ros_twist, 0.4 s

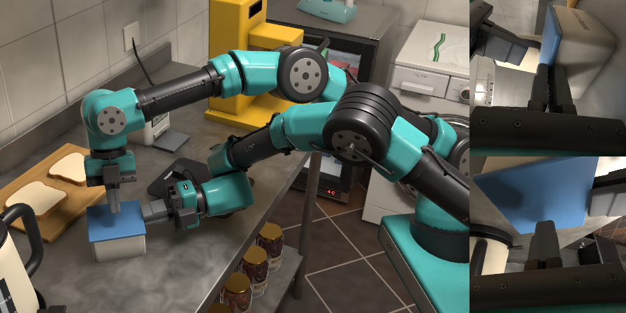R 799 -135 109, -2 34 -94, -100 -9 -1, 0. L 736 -149 66, 98 16 -7, -7 -1 -100, 6. Camera 732 737 794, -16 -82 -55, -98 17 3

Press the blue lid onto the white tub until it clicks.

right_twist: {linear: {x: -0.001, y: 0.012, z: -0.029}, angular: {x: 0.00, y: 0.00, z: 0.00}}
right_gripper: {position: 0.000}
left_twist: {linear: {x: 0.001, y: -0.010, z: 0.001}, angular: {x: 0.00, y: 0.00, z: 0.00}}
left_gripper: {position: 0.001}
